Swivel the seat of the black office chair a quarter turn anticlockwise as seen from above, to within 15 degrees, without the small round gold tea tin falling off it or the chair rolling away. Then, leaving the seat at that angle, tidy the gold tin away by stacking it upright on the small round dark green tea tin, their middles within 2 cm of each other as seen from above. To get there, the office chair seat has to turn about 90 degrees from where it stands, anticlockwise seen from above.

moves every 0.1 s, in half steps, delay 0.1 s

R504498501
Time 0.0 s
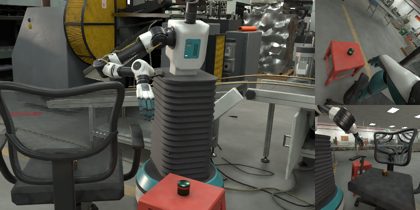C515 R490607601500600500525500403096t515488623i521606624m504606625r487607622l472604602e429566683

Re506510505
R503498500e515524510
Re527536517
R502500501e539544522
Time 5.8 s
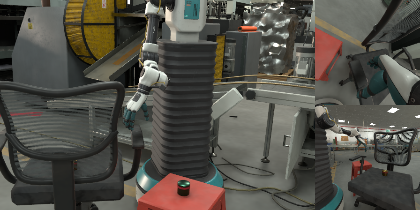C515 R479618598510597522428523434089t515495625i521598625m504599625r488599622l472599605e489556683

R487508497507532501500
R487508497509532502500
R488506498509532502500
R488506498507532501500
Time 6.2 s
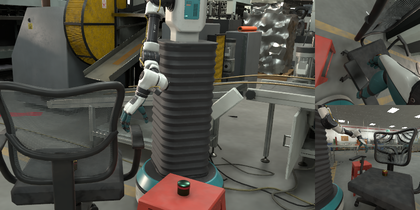C515 R477620597515596525415526454089t515495625i521598625m504599625r488599622l472599605e491554676

R488506498507532501500
R488506498507530501500
R491506498507526501500
R494504498506520502500
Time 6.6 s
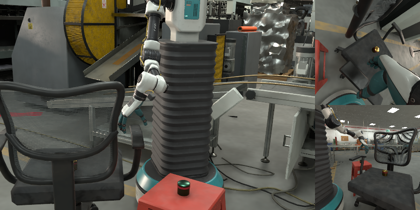C515 R474622597521594526407527476089t515495625i521598625m504599625r488599622l472599605e491551668

R497500500504514501500
R499500502502510501500
R499500502500506500500
hold
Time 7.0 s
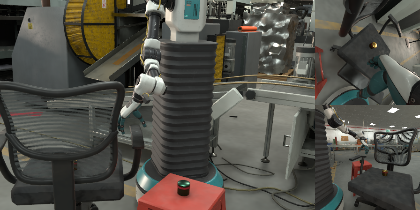C515 R474623596523594526405527486089t515495625i521598625m504599625r488599622l472599605e492550666

hold
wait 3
R502494504
R502492504
hold
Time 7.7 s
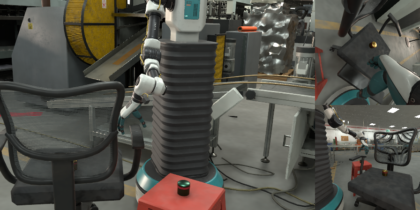C515 R474623596523594526405527487089t515495625i521598625m504599625r488599622l472599605e491550666

hold
hold
R502500501
R503506503
R506512505
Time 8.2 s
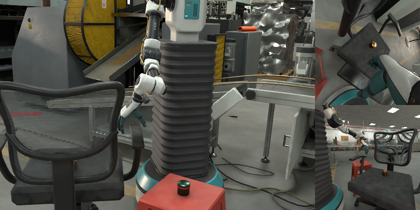C515 R474623597523594526405527487089t515495625i521598625m504599625r488599622l472599605e492550666

R508518506
R509524508
R509530508
R508532509
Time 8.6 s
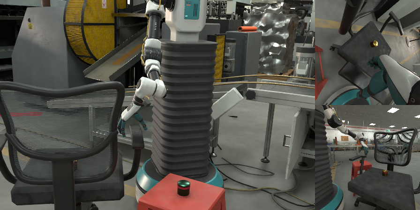C515 R475628598524594526405528487089t515495625i521598625m504599625r488599622l472599605e494549665

R508530509
R510528510
R510524510
R506516508
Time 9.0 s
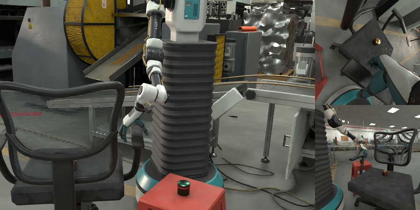C515 R477636599524594526405528487089t515495625i521598625m504599625r488599622l472599605e496549664

R503506505
hold
hold
hold
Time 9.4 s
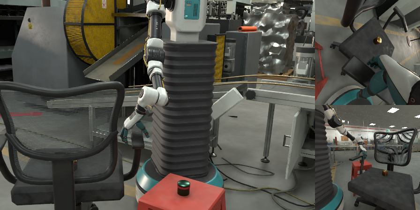C515 R477637600523594526405528487088t515495625i521598625m504599625r488599622l472599605e496549664

Rt500504500i500495500m500495500r500495500l500498501
hold
Ri500495500m500495500r500495500l500498501
Rt500503500i500495500m500495500r500495500l501497501
Rt500503500i500495500m500495500r500495500
Rt500503500i500495500m500495500r500495500l500498501
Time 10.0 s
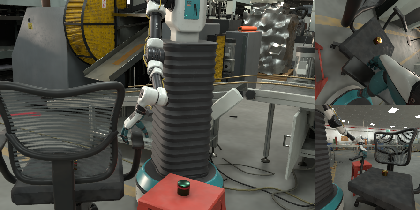C515 R477637600523594526405528487076t515500625i521591625m504592625r488592622l472595607e496549664

Rt500503500i500495500m500495500r500495500l500493502
Rt500503500i500495500m500495500r500495500l500489502
Rt500503500i500495500m500495500r500495500
Rt500503500i500495500m500495500r500495500l500494500
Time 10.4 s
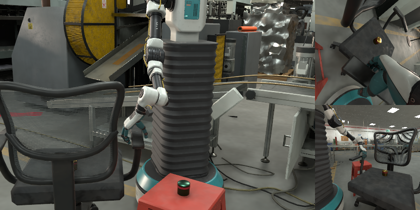C515 R477637600523594526405528487066t515504625i521584625m504586625r488586622l473586609e496549664

R502498501t500503500i500495500m500495500r500495500l500494500
Rt500503500i500495500m500495500r500495500l500494500
Rt500503500i500495500m500495500r500495500l500494500
Rt500504500i500495500m500495500r500495500l500494500
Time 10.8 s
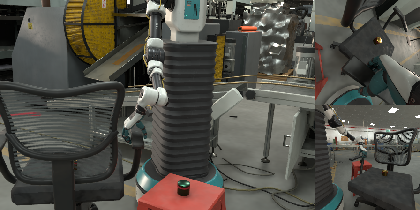C515 R477638600523594526405527487057t515507625i521578625m504579625r488580622l473578609e496549664

Rt500504500i501500500m500495500r500495500l500494500
Rt500504500i500501500m500495500r499500500l500494500
Rt500500499i500499500m499500500r500499500l500499500
Rt501513499i499492499m500497499r500498499
Rt502527496i499485498m500494498r501496499
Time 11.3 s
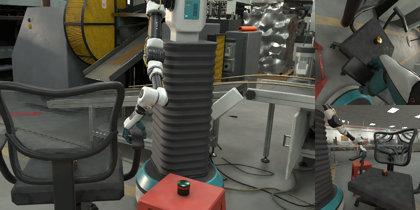C515 R477638600523594526405528487052t515510624i521578625m504576626r487577622l472573609e496549664

Rt502536492i500481496m501490497r500495499l500498500
Rr500494499l500497500
R500494500t502536491i500478495m500488497
hold
Ri499479495l501496500
Rm500490497
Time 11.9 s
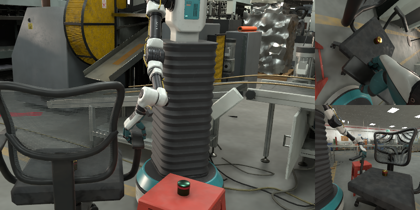C515 R477638600524593526405528486046t516513624i521575625m504573625r487577621l472572609e496549664

hold
hold
R500492500
R498490499
hold
R500490500500502503500
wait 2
R500492503499500502500
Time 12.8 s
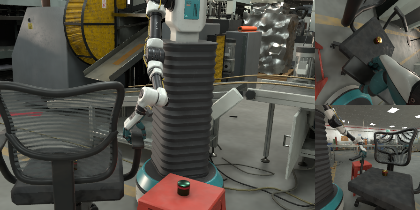C515 R477638600524593526405528487046t516513624i521575625m504573625r487577621l473572609e496549663

R501492506
R501492508500498503500
R500492516502496501500
R502492523502494501500
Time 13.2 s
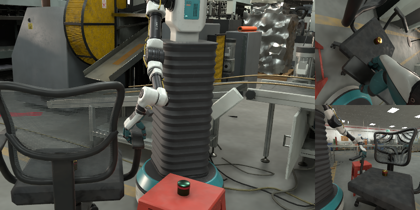C515 R477638601523593527405528485046t516513624i521575625m504573625r487577621l473572609e496550665

R502492530500492503500t500536490r501494499l500497500
R502492535500490503500
R501492540499490502500
R497492542499488502500
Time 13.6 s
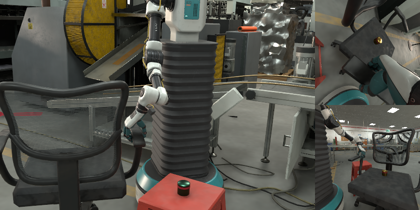C515 R478638607521594528407528478046t516513624i521575625m504573625r488577621l473572609e494553674

R496492543500486503500
R495492545502486501500
R493492546502484501500
R492490548500484503500t499536491
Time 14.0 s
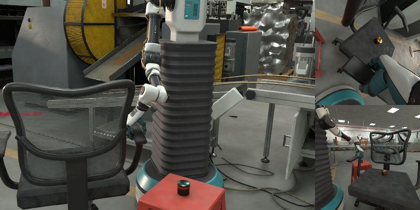C515 R477638616518593530410528467046t516513624i521575625m504573625r488576621l473572609e492556685

R489490548500486503500
R490490546499486502500
R489490545499484502500
R487490544500484503500
